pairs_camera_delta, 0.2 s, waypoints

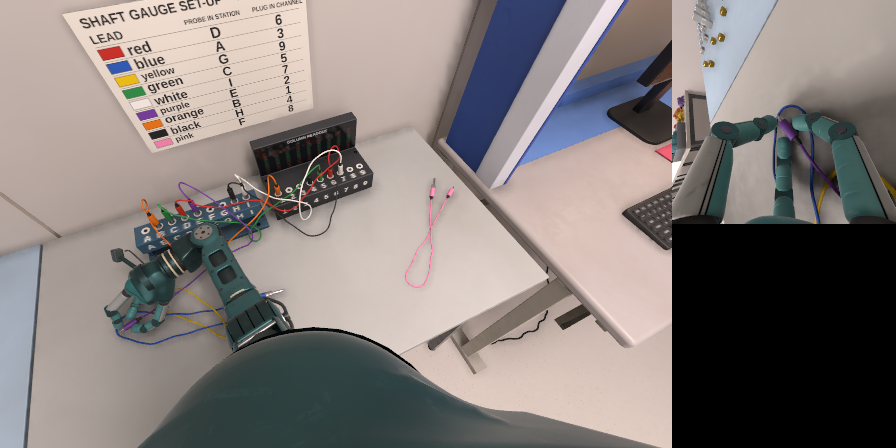R -446 209 678, -59 77 25, 49 9 86, 23, tips 0 -19 152, 18 10 152, -18 10 152. Base. Camera 1558, 0 -56 -83

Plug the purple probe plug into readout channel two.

position x=+0 y=+3 z=+4 rotation rx=-0.1 ry=+0.4 rz=-0.2 grip=-23 thumb thumb_x=+0 thumb_y=+16 thumb_z=-5 index index_x=-19 index_y=-11 index_z=-7 middle middle_x=+19 middle_y=-11 middle_z=-8 | base forward=+0 left=+0 turn_left=+0.1
